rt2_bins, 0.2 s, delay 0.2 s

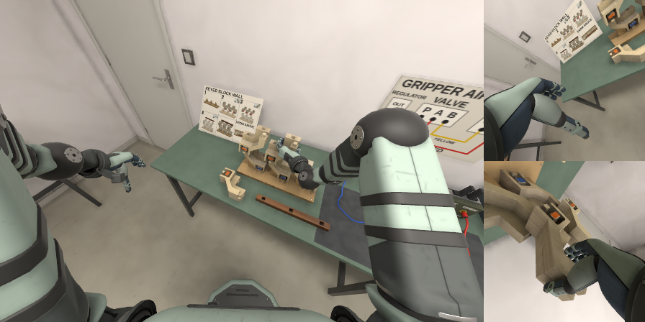R 638 -188 259, 91 -39 -16, 40 92 -1, 58, tips 13 2 104, 17 73 106, 3 73 105, -11 73 102. L 420 334 329, 0 0 -100, -100 0 0, 79, tips 13 7 104, 17 -85 105, 3 -85 106, -11 -86 102. Base. Camera 133 2 726, 66 2 -75, 2 -100 0

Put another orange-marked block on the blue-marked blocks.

0 126 127 128 128 128 128 0 128 121 128 128 133 127 129 133 128 128 133 128 128 128 128 128 128 128 4 128 128 128 128 128 128 128 128 128 128 128 128 128 128 128
